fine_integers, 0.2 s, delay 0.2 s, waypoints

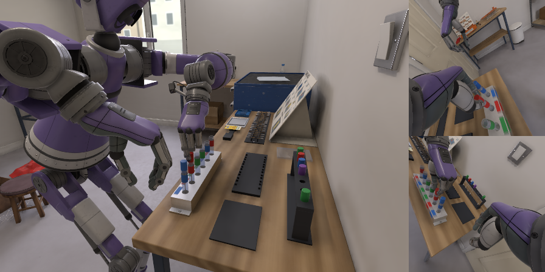R 376 -286 984, 0 0 -100, 87 50 0, 19, tips 15 30 125, 21 64 125, 4 64 125, -12 64 122. L 375 -76 927, 2 -2 -100, -17 98 -2, 4, tips 16 -33 124, 16 -58 125, 7 -45 63, -11 -43 56. Base. Camera 588 -564 1190, -31 88 -37, 95 32 -2
37632,-28612,98412,15717,27163,48,1905,1535,2966,12452,2098,6377,12545,404,6366,12497,-1244,6446,12177,37513,-7616,92700,-2705,31136,-292,384,1614,-3292,12418,1641,-5830,12543,679,-4522,6276,-1077,-4314,5589,0,0,0

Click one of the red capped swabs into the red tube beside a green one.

37631,-28581,98444,15849,27099,29,1948,1546,2933,12459,2097,6372,12523,404,6293,12496,-1247,6439,12180,37523,-7549,93028,-2712,31146,-282,0,1796,-4889,11875,1875,-4214,11929,678,-4525,6269,-1080,-4322,5591,12,-16,4
